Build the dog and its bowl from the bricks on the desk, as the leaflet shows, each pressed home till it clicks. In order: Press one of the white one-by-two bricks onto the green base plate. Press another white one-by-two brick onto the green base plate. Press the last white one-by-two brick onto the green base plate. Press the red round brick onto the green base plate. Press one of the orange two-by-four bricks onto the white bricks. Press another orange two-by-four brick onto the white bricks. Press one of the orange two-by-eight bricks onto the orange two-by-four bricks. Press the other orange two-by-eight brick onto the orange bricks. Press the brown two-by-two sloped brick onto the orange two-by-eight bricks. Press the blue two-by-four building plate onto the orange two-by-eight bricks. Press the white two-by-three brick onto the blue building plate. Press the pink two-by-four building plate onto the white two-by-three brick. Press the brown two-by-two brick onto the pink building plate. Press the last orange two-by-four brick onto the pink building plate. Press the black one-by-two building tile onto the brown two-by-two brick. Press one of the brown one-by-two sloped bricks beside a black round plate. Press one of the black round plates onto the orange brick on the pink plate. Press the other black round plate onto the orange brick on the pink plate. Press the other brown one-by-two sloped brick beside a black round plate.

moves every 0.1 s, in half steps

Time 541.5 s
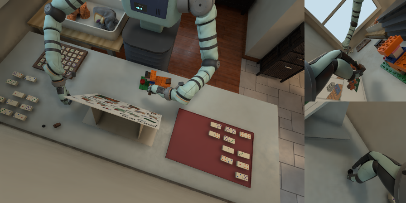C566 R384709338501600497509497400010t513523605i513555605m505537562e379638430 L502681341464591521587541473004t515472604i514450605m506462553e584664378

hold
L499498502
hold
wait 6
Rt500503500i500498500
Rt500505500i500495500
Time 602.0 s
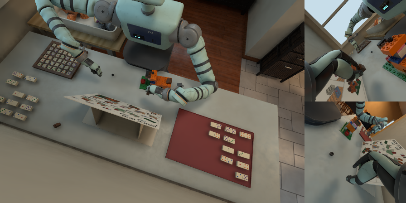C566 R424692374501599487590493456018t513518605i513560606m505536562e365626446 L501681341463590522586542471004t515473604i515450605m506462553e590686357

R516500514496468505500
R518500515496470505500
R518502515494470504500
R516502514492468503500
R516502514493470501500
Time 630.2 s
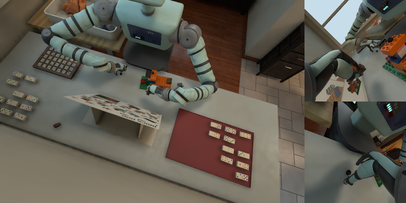C566 R455707388501600505585497553028t514509603i514563591m506536562e373653404 L501681341463590522586542471004t515473604i515450605m506462553e590686356

Rt499498489i500495500
Rt500507493i500497500
Rt501511495
Rt501511497
Rt500505499
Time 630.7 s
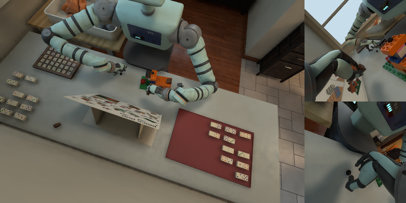C566 R455707388501600505585497553018t514516591i514558592m506536562e373653404 L501681341463590522586542471004t515473604i515450605m506462553e590686356

hold
Rt500501500
Rt500499500i500499500
Rt501502499i501496498m500500499
R499498502t501500500i500499500m499500501
Rt501502500i500501500
Rm500500501
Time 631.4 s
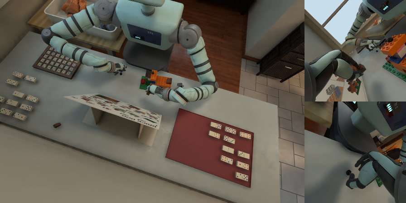C566 R455707388501600505585497553014t514520590i514557591m505536562e373653404 L501681341463590522586542471004t515473604i515450605m506462553e590686356

R501498503t500501500
Ri500501500
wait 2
R499500502
R502502501
R502506501
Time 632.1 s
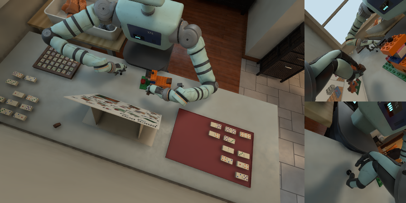C566 R455708388501600505585497553014t515520590i514558591m505536562e373653404 L501681341463590522586542471004t515473604i515450605m506462553e590686356

R503512503
R503516503
R502516501
R500512500
R499506502
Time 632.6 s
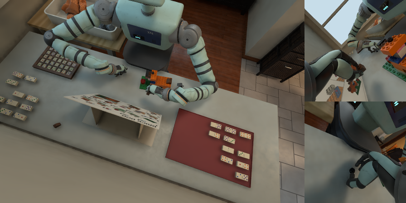C566 R456712388501600505585496553014t515520590i514558591m505536562e374656404 L501681341463590522586542471004t515473604i515450605m506462553e590686356

R501502503
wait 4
R499498502
hold
R499500502
hold
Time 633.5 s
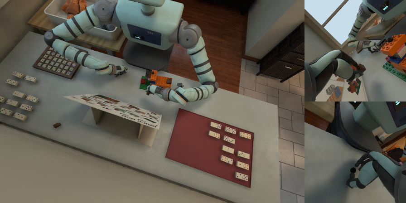C566 R455713388501600505585497553014t515520590i514558591m505536562e374657404 L501681341463590522586542471004t515473604i515450605m506462553e590686356

hold
R501500503
hold
hold
R502500501
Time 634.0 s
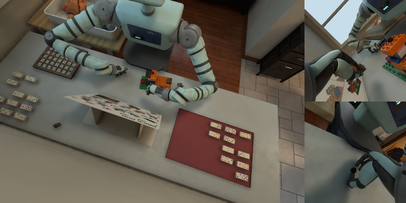C566 R456714388501600505585497553014t515520590i514558591m505536562e374657404 L501681341463590522586542471004t515473604i515450605m506462553e590686356

hold
R499500502
R499500502
hold
R499498502
Rt500500501
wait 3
Rt500499501
Rt500501500i500499500
R501498503t500504500i500495500
R501498503501500498500t500505500
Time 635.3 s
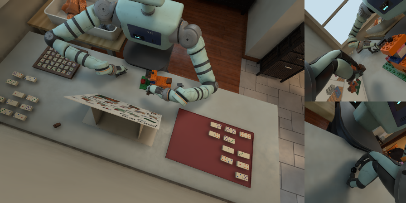C566 R456714388501600505585497553012t514522590i514557591m505536562e374657404 L501681341463590522586542471004t515473604i515450605m506462553e590686356

Ri500495500
Ri500495500
Ri500495500
Ri500499500
Rt500499499i500499499m500500499
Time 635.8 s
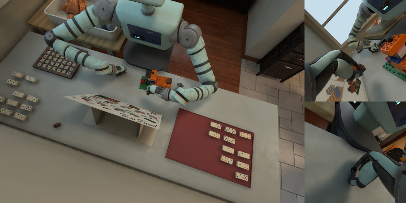C566 R456714388502600505585496553006t514525591i515551592m505536562e374658404 L501681341463590522586542471004t515473604i515450605m506462553e590686356

R499500502t500501499i500498498m500500497
Rt501502499i501496499
Rm500500497
Rm500500497
R501500503t500503500
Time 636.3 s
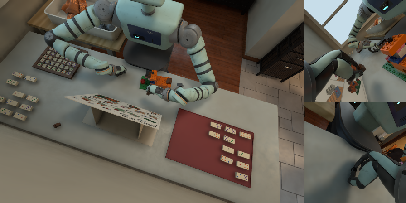C566 R456714388502600505585496553005t515525590i516550592m506536558e374658404 L501681341463590522586542471004t515473604i515450605m506462553e590686356

Rm500500498
Rm500501498
hold
R501498503
hold
hold
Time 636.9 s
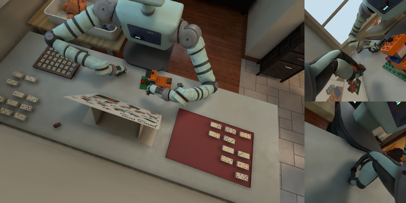C566 R456714388502600505585496553006t514526590i516550592m506537556e374658404 L501681341463590522586542471004t515473604i515450605m506462553e590686356

R499494502
R500488500
R502482501
R504480502t501504499i500496499
R504480502t501503499
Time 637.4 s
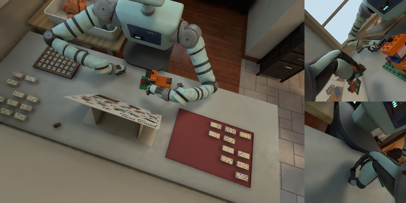C566 R456711388502600505585496553005t514526591i515550592m506537556e374656404 L501681341463590522586542471004t515473604i515450605m506462553e590686356

R504480500
R504478500
R506480501
R504488500
hold
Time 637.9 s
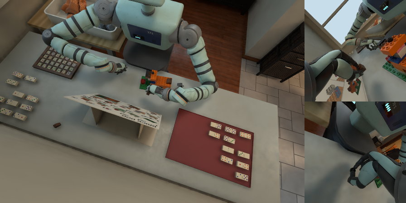C566 R457707388501600505585496553005t515526591i515549592m506537556e374653402 L501681341463590522586542471004t515473604i515450605m506462553e590686356

hold
hold
R504490500
R510480498499500502500
R516466494497500503500
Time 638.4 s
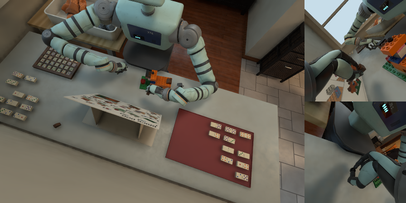C566 R458704387501600505585497553005t515526591i515549592m506537556e375652401 L501681341463590522586542471004t515473604i515450605m506462553e590686356

R525454489
R528446486497502501500
R531442485495502502500
R534444487495500502500
R537448486495500502500
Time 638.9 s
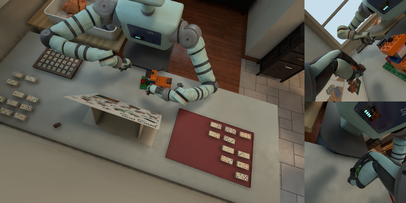C566 R467690382498600501585501553005t515526591i515549592m506537556e380644392 L501681341463590522586542471004t515473604i515450605m506462553e590686356

R545454483494500504500
R552460482494500504500
R554462483494502504500
R552462482494502504500
R552468482494500504500
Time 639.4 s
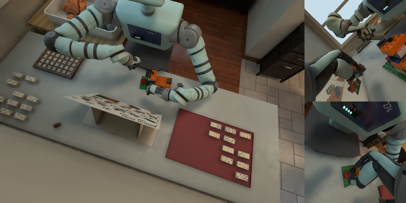C566 R481679377494600496585508552005t515526591i515549592m506537556e393635379 L501681341463590522586542471004t515473604i515450605m506462553e590686356

R556476484495500502500
R558486483496502500500
R560494484496500500500
R562498484496500500500
R562498484496500500500
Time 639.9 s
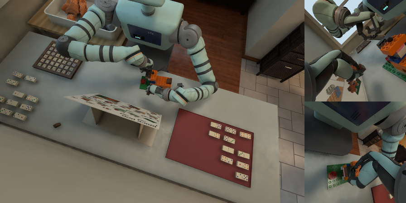C566 R498677371492599492585511552005t515526591i515549592m506537556e410632370 L501681341463590522586542471004t515473604i515450605m506462553e590686356

R553504485
R542512490497502501500
R524514496
R507512499
R499508502499500497500
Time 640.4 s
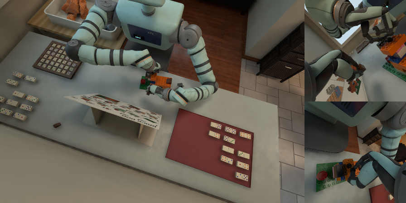C566 R506680369491599491585512551005t515526591i515549592m506537556e419633366 L501681341463590522586542471004t515473604i515450605m506462553e590686356

hold
R499498502498500499500
hold
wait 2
R499498502
R501500503
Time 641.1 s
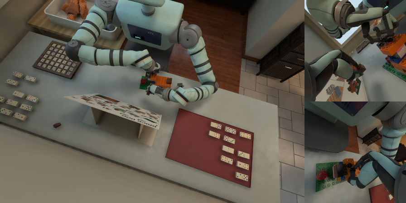C566 R506681369491599491585512551005t515526591i515549592m506537556e419633366 L501681341463590522586542471004t515473604i515450605m506462553e590686356

R502502501
R502504501
R499504502
R498504504
R498502504
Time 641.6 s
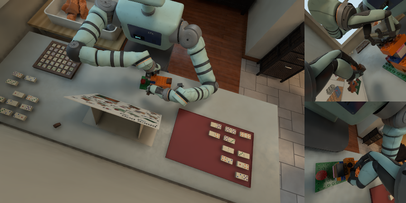C566 R506682369491599491585512551005t515526591i515549592m506537556e420635366 L501681341463590522586542471004t515473604i515450605m506462553e590686356

hold
R499498502
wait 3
R498498504
R498500504
R499500502
R499500502
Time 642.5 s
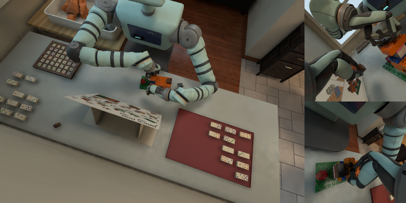C566 R506683369491599491585512551005t515526591i515549592m506537556e420635366 L501681341463590522586542471004t515473604i515450605m506462553e590686356

hold
hold
R499500502
hold
R498500504
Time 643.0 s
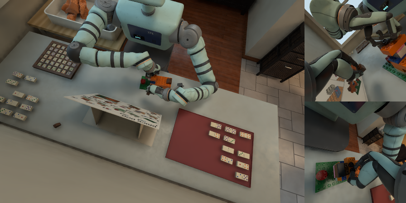C566 R506684368491599491585512551005t515526591i515549592m506537556e420635366 L501681341463590522586542471004t515473604i515450605m506462553e590686356

hold
R499500502
R499502502
hold
R499498502
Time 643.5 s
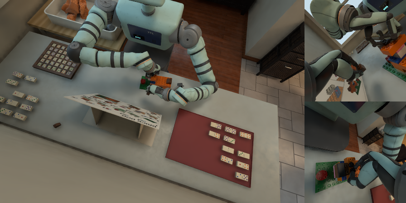C566 R506684368491599491585512551005t515525591i515548592m506537556e420636366 L501681341463590522586542471004t515473604i515450605m506462553e590686356

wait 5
Rt499503499i500498499
Rt500501500i500499500
R499496502t500499500i500501500
Rt500498500
Rt500497500i500502500
Rt500497500i500503500
Rt500499500i499504500m500500501
Rt500501500i499504500m500499503
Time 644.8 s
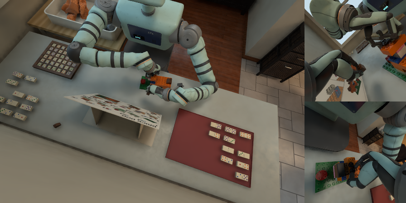C566 R506684368491599491585512551010t515522591i515552592m506537556e420635366 L501681341463590522586542471004t515473604i515450605m506462553e590686356

Rt500502500m500499504
hold
hold
Ri500501500
hold
Ri500501500
Ri500501500
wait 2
R498494504
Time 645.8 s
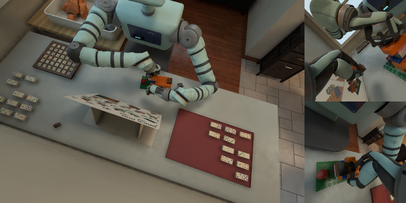C566 R506684368491599491585512551009t515524591i515555591m506536560e420635366 L501681341463590522586542471004t515473604i515450605m506462553e590686356

R498492504
R499490502501500498500
R497486501504500495500m500500501
R496486500509500489500i500499500m500500502
R496486500516498483500
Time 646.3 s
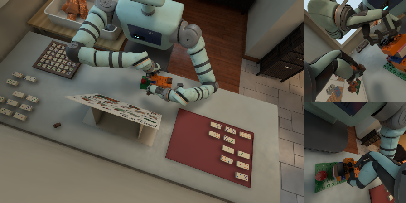C566 R506681368495600495586507551009t515524591i515555591m506536561e418637366 L501681341463590522586542471004t515473604i515450605m506462553e590686356

R495490502513498486500m500500502
R497492503509500491500
hold
hold
hold
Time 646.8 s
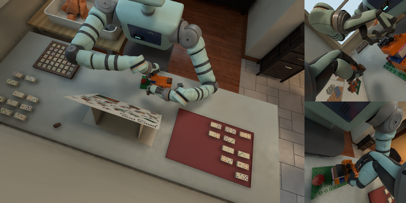C566 R506680369503600502585496552009t515524591i515554591m506536562e415641367 L501681341463590522586542471004t515473604i515450605m506462553e590686356

R501498503t500505499i501495500
R503498503
Rt500504500i501495500
Ri500495500
Rt500501500i500495500
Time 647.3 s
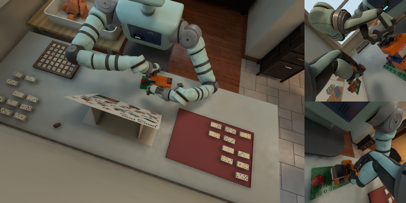C566 R506680369503600502585496552000t515529591i516547592m506536562e416641367 L501681341463590522586542471004t515473604i515450605m506462553e590686356

Rt500502500i500495500
Rt500504500i501496500
Rt500504500
Rt500504500
R500498504t500504500
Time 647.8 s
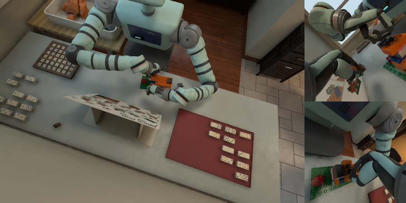C566 R506680369503600502585496552000t515533591i516543592m506536562e416641367 L501681341463590522586542471004t515473604i515450605m506462553e590686356

R500500504t500502499
R501500503t500502498i500496498m500500499
R501500503t501505497i501494496m500500498
R498500504t501507496i502492495m500500497
R498502504m500500497
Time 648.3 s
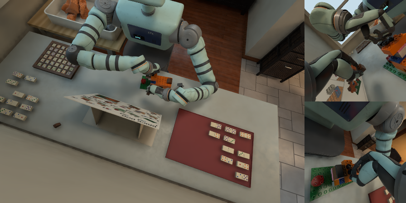C566 R507681369503600502585496552000t515534590i516542591m506536560e416641367 L501681341463590522586542471004t515473604i515450605m506462553e590686356

Rt501507496m500500497
R499500502m500500497
R499500502
R499500502m500500497
R498500504
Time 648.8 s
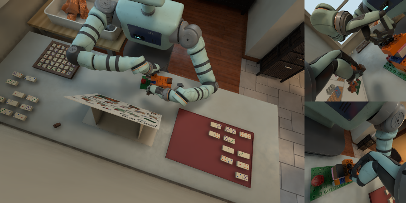C566 R507682369503600502585496552000t515534590i516542591m506536556e416642367 L501681341463590522586542471004t515473604i515450605m506462553e590686356

R498500504m500500498
R499500502m500501498
R499502502
hold
R499502502m500501499
R499502502
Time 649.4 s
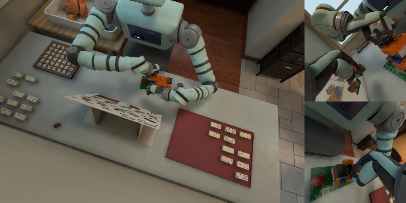C566 R507682369503600502585496552000t515534590i516542591m506538553e416642367 L501681341463590522586542471004t515473604i515450605m506462553e590686356

R499502502
R499502502
R499504502
hold
hold
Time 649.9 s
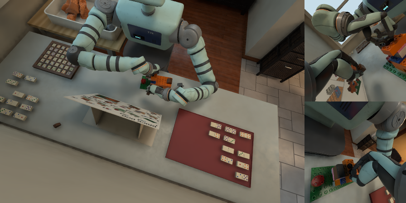C566 R507683369503600502585496552000t515534590i516542591m506538553e416643367 L501681341463590522586542471004t515473604i515450605m506462553e590686356

R497502501
hold
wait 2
R499504502
hold
R497504501
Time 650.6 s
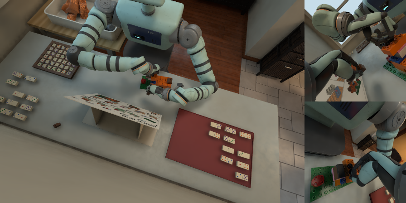C566 R507683369503600502585496552000t515534590i516542591m506538553e416643367 L501681341463590522586542471004t515473604i515450605m506462553e590686356

hold
R497506501
hold
hold
hold
R499508502
hold
R499498502
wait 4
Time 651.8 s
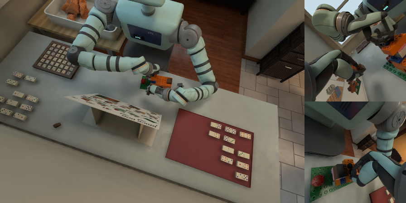C566 R507683369503600502585496552000t515534590i516541591m506538553e416643367 L501681341463590522586542471004t515473604i515450605m506462553e590686356

hold
R497494501
R497488501
R499478502
R497472503
R477468503500506500500
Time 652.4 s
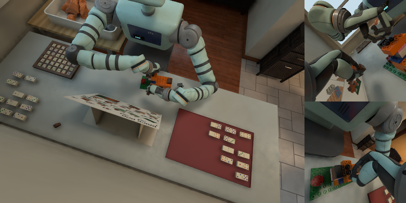C566 R507679369503600502585496552000t515534590i516541591m506538553e416640367 L501681341463590522586542471004t515473604i515450605m506462553e590686356

R450468504500512500500
R426478504500516500500
R411488503500520500500
R403494504500522500500
R403494502502522501500
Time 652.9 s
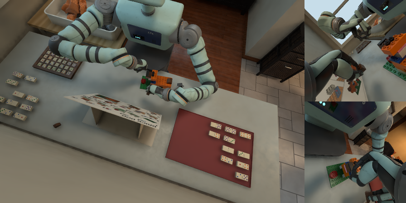C566 R487674369504600501593496537000t515534590i516541591m506538553e395637378 L501681341463590522586542471004t515473604i515450605m506462553e590686356

R403494502502520501500
R404496502501520503500
R404496502501522503500
R405494501502522501500
R405498496500522500500
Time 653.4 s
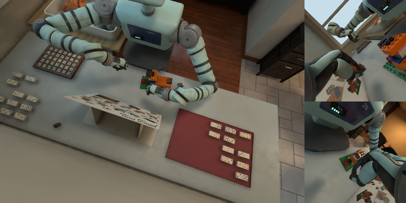C566 R460673369504600501598496517000t515534590i516541591m506538553e374636400 L501681341463590522586542471004t515473604i515450605m506462553e590686356

R406502490499524502500e458484586
R407506482501526503500
R410512476502526501500
R411516473502526501500
R411514473499528502500
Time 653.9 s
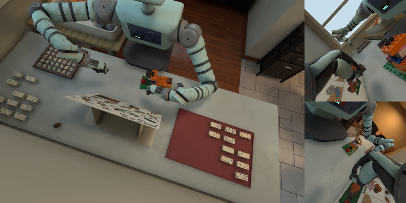C566 R435676364505600500600495493000t515534590i516541591m506538553e366633421 L501681341463590522586542471004t515473604i515450605m506462553e590686357

R411514473499528502500
R413512474499526502500
R411512473499526502500
R410514472499528502500
R411514473501528503500
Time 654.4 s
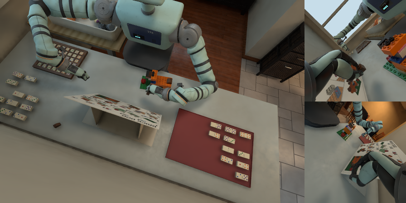C566 R410680356504600499594496467000t515534590i516541591m506538553e364632431 L501681341463590522586542471004t515473604i515450605m506462553e590686357

R413514469499528502500
R424518459497528503500
R437520449495528506500e501512478
R450524440491530509500
R461526432489530510500
